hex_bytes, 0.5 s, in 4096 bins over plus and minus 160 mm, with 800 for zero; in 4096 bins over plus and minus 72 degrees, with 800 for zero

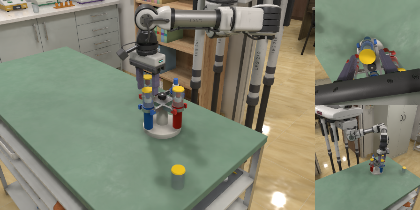R -33 419 840, 0 100 0, -74 0 67, 54. Base. Camera 608, 0 50 87, 100 0 0

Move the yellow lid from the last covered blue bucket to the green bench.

7F580A9EF800800800DFE800800800
